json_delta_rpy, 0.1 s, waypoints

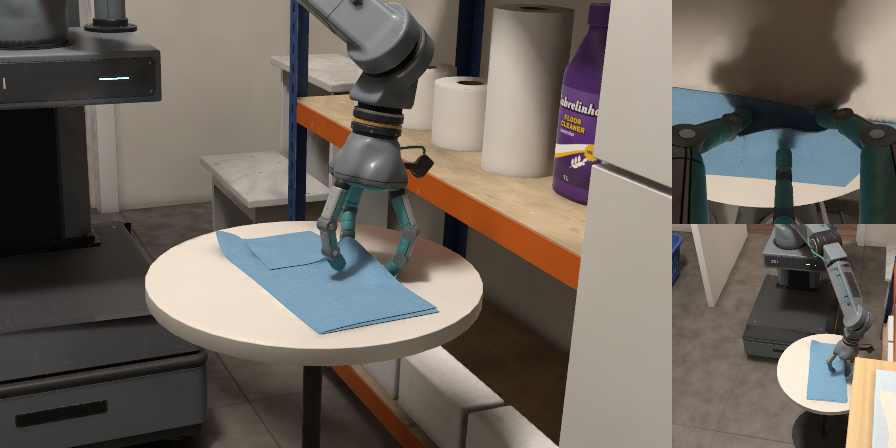R 664 304 486, 7 -18 -98, 97 -21 10, 58, tips 0 -44 147, 39 22 147, -19 11 147. Camera 1645 -152 896, -87 38 -32, 39 92 3

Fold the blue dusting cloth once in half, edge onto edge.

{"arm": {"position": {"x": -0.7, "y": 13.7, "z": 24.3}, "grip": 0.42, "thumb": {"thumb_x": 0.0, "thumb_y": -1.0, "thumb_z": 0.0}, "index": {"index_x": 0.6, "index_y": 0.5, "index_z": 0.0}, "middle": {"middle_x": -0.2, "middle_y": 0.0, "middle_z": 0.0}}}
